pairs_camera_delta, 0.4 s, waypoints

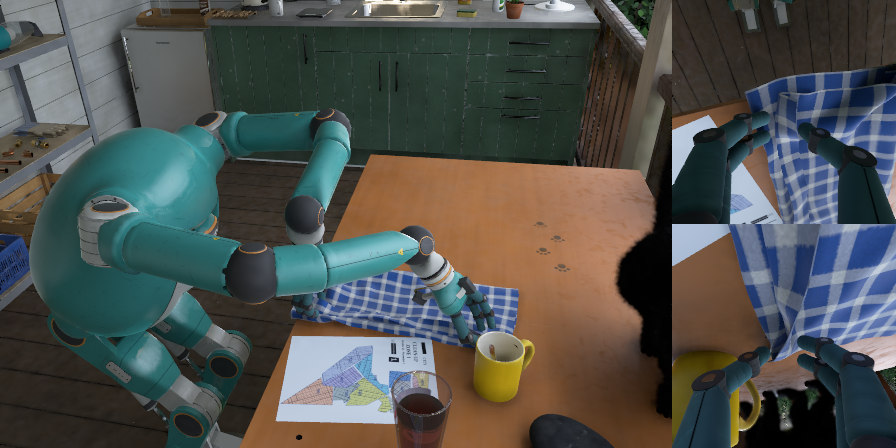R 281 207 1114, 60 72 34, 35 -62 70, 29, tips 0 -24 145, 12 22 146, -12 22 147. L -43 164 1220, 7 77 63, 46 -58 67, 30, tips 0 24 145, 12 -23 147, -12 -23 146. Camera 783, -4 -86 -50

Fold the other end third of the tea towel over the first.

R: position x=-13 y=-16 z=-10 rotation rx=-0.8 ry=+0.2 rz=+0.1 grip=+3 thumb thumb_x=+0 thumb_y=-1 thumb_z=+0 index index_x=+0 index_y=+1 index_z=+0 middle middle_x=+0 middle_y=+2 middle_z=+0 | L: position x=+0 y=-13 z=-18 rotation rx=-1.4 ry=-0.1 rz=+0.4 grip=+4 thumb thumb_x=+0 thumb_y=+2 thumb_z=+0 index index_x=+0 index_y=-2 index_z=+0 middle middle_x=+0 middle_y=-2 middle_z=+0
